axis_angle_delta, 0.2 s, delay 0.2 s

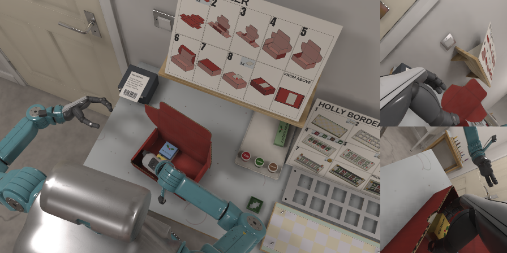R 352 44 894, 35 -5 -93, 15 99 0, 60, tips 14 9 124, 20 84 125, 4 84 125. L 382 264 1041, -6 -100 -1, -100 6 0, 60, tips 15 -10 124, 21 -84 125, 4 -84 125. Base. Camera 9 -245 2281, 35 17 -92, 44 -90 0

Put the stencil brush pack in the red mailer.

right position: 0.0 0.0 1.0; gripper: 6.3; thumb: 0.1 -0.1 0.0; index: 0.1 0.1 0.0; middle: 0.0 0.2 0.0
left position: 0.0 0.0 0.0; gripper: 6.0; thumb: 0.0 0.0 0.0; index: 0.0 -0.1 0.0; middle: 0.0 0.0 0.0
base: 0.0 0.0 0.0
